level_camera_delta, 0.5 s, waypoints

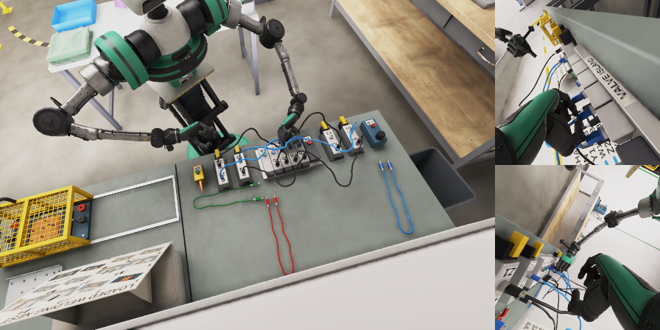R -214 811 531, 87 26 -42, 43 0 90, 12, tips 17 28 107, 17 66 108, 6 43 74, -10 40 66, -21 39 59. L 112 896 544, 29 14 -95, 95 0 30, 2, tips 18 -35 106, 19 -59 108, 6 -43 74, -10 -40 66, -22 -39 59. Base. Camera 992, -8 89 45, 100 9 0

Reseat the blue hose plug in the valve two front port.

R500499500500500500501t500500500i500500501m500500500r500500500l500500500 L500500500500499500498t500494498i501508497m500500499r500500499l501500499 B500500500
